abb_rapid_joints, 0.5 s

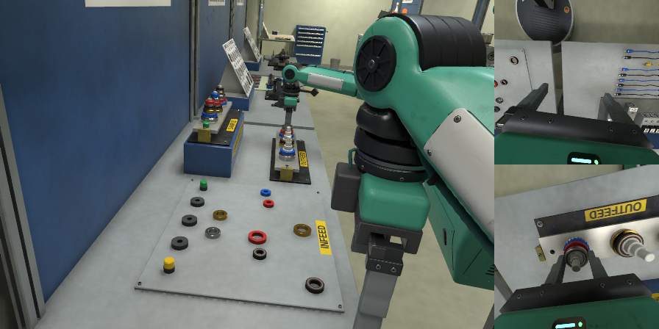R joints 71 77 -66 67 84 -94 -21, 531 -732 95, -1 0 -100, -15 99 0, 45. L joints 121 86 -82 133 -60 115 -125, 319 387 294, 0 -1 -100, 0 100 -1, 110. Torso joints 605. Camera 379 703 537, 19 -90 -40, -97 -24 7
T_ROB_R: MoveAbsJ [71.5,77.5,-65.9,66.9,83.7,-94.1,-20.6], vmax, fine, tool0;
T_ROB_R: g_MoveTo 44.8;
T_ROB_L: MoveAbsJ [120.7,85.8,-82.0,133.2,-59.7,115.0,-125.4], vmax, fine, tool0;
T_ROB_L: g_MoveTo 110.0;
Set_torso [605.1];

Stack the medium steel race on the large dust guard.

T_ROB_R: MoveAbsJ [70.9,77.5,-66.0,66.9,83.9,-93.4,-20.5], vmax, fine, tool0;
T_ROB_R: g_MoveTo 59.8;
